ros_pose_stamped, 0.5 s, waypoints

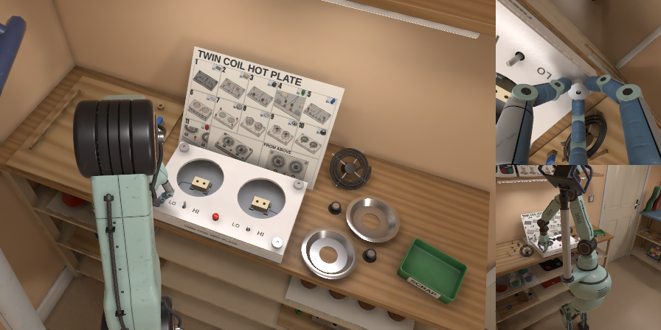R 313 177 75, 0 0 -100, -20 98 0, 21, tips 0 -18 146, 17 9 147, -16 9 146. Base. Camera -177 -218 1030, 57 17 -80, 35 -94 5
pose: {position: {x: 0.3133, y: 0.1768, z: 0.0748}, orientation: {x: -0.102, y: 0.995, z: 0.000, w: 0.000}}
gripper: {position: 0.0213}
thumb: {thumb_x: 0.0000, thumb_y: -0.0183, thumb_z: 0.1465}
index: {index_x: 0.0165, index_y: 0.0087, index_z: 0.1469}
middle: {middle_x: -0.0164, middle_y: 0.0094, middle_z: 0.1463}
base: {forward: 0.0000, left: 0.0000, turn_left: 0.000}

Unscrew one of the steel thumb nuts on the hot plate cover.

pose: {position: {x: 0.3142, y: 0.1773, z: 0.0755}, orientation: {x: -0.632, y: 0.775, z: 0.000, w: 0.002}}
gripper: {position: 0.0069}
thumb: {thumb_x: 0.0000, thumb_y: -0.0023, thumb_z: 0.1385}
index: {index_x: -0.0051, index_y: -0.0035, index_z: 0.1337}
middle: {middle_x: 0.0036, middle_y: -0.0007, middle_z: 0.1347}
base: {forward: 0.0000, left: 0.0001, turn_left: 0.000}
